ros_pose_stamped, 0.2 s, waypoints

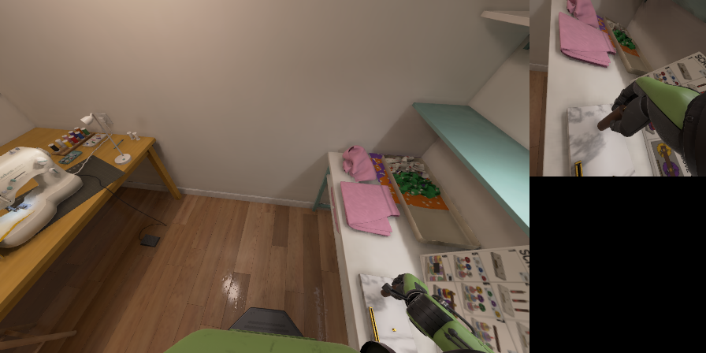R 282 -431 863, 0 0 -100, 73 -68 0, 16, tips 15 33 123, 24 64 125, 6 63 124, -10 43 55. Base. Head 5 48. Camera 129 7 1576, 67 6 -74, 9 -100 0
pose: {position: {x: 0.2823, y: -0.4313, z: 0.8626}, orientation: {x: 0.918, y: 0.397, z: 0.002, w: 0.000}}
gripper: {position: 0.0159}
thumb: {thumb_x: 0.0152, thumb_y: 0.0328, thumb_z: 0.1233}
index: {index_x: 0.0238, index_y: 0.0642, index_z: 0.1248}
middle: {middle_x: 0.0057, middle_y: 0.0631, middle_z: 0.1243}
ring: {ring_x: -0.0099, ring_y: 0.0435, ring_z: 0.0555}
base: {forward: 0.0000, left: 0.0000, turn_left: 0.000}
head: {pan: 0.086, tilt: 0.837}

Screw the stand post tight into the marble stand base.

pose: {position: {x: 0.2824, y: -0.4317, z: 0.8625}, orientation: {x: 0.945, y: 0.328, z: 0.001, w: 0.001}}
gripper: {position: 0.0011}
thumb: {thumb_x: 0.0170, thumb_y: 0.0499, thumb_z: 0.1174}
index: {index_x: 0.0219, index_y: 0.0536, index_z: 0.1219}
middle: {middle_x: 0.0058, middle_y: 0.0552, middle_z: 0.1214}
ring: {ring_x: -0.0099, ring_y: 0.0429, ring_z: 0.0557}
base: {forward: -0.0001, left: 0.0000, turn_left: 0.000}
head: {pan: 0.087, tilt: 0.840}
